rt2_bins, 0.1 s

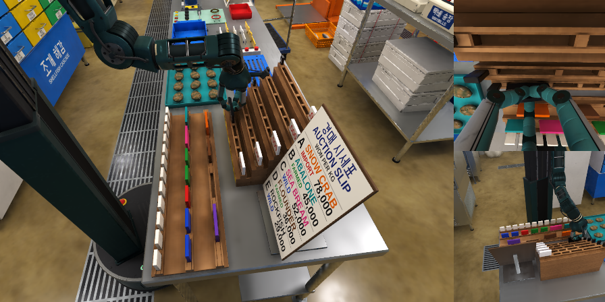R 448 -116 894, -4 4 -100, -80 -61 1, 2, tips 0 -6 151, 6 3 151, -13 8 153. Base. Camera 115 -682 1411, 31 58 -75, 87 -49 -3

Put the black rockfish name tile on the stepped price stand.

0 129 129 126 123 130 128 234 128 128 128 128 128 128 128 128 128 128 128 128
